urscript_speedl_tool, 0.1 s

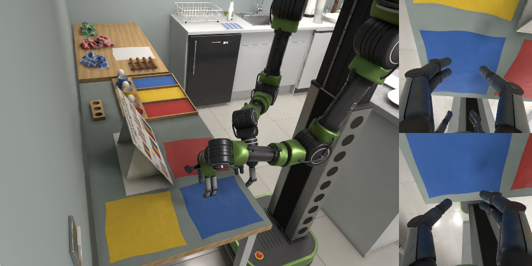R 233 772 773, 0 100 0, -36 0 93, 51, tips 0 -34 146, 12 34 147, -12 33 147. L 80 772 712, 0 100 0, -36 0 93, 50, tips 0 34 146, 12 -34 147, -12 -33 147. Base. Camera 1685, 5 60 80, 100 -8 0

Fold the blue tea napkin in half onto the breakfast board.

speedl(in_tool([-0.002, 0.000, 0.079, 0.00, 0.00, 0.00]), a=5) # right
rq_move(153) # right
set_thumb([0.000, 0.000, 0.000]) # right
set_index([0.000, 0.000, 0.000]) # right
set_middle([0.000, 0.000, 0.000]) # right
speedl(in_tool([-0.001, 0.000, 0.075, 0.00, 0.00, 0.00]), a=5) # left
rq_move(154) # left
set_thumb([0.000, 0.000, 0.000]) # left
set_index([0.000, 0.000, 0.000]) # left
set_middle([0.000, 0.000, 0.000]) # left
set_base([0.000, 0.000, 0.00])
